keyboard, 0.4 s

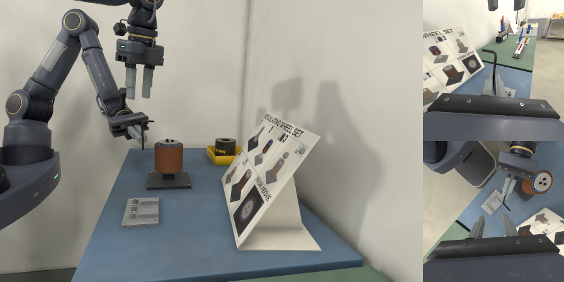R -181 38 654, -11 99 9, 51 -2 86, 40. L -193 166 719, 60 26 -75, -80 14 -59, 4. Base. Camera 363, 1 23 97, 100 -4 0

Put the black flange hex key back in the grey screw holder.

R> d6 f11 s63 i11 e29 j7 z69 L> d7 f43 s25 i24 q1 j3 x4
